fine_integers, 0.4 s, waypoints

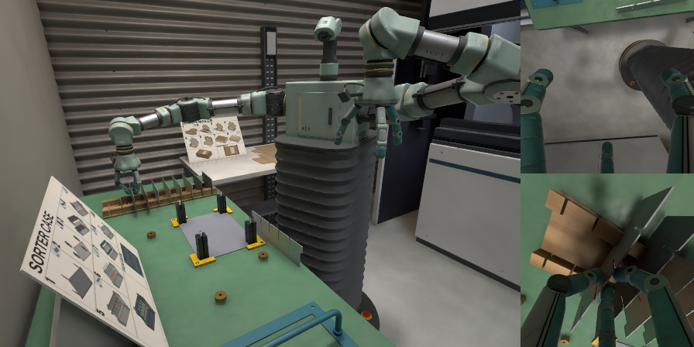R 531 -575 70, 0 0 -100, -91 41 0, 15, tips 0 -14 146, 14 9 146, -13 8 147. L 361 270 321, 0 0 -100, 0 -100 0, 142, tips 0 82 147, 71 -41 147, -71 -41 147. Base. Camera 1041 464 472, -75 -58 -32, -61 79 -3
53119,-57482,7024,-17103,26325,52,1474,0,-1394,14648,1431,869,14640,-1346,755,14662,36137,26983,32061,31415,23,-35,14210,0,8200,14657,7109,-4105,14653,-7109,-4104,14653,0,0,0

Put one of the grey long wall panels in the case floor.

53087,-57424,7065,-17211,26245,35,110,0,-859,14609,820,477,14647,-633,394,14672,36119,27098,32111,31408,21,-19,14210,0,8201,14657,7110,-4106,14652,-7110,-4104,14652,29,27,-4
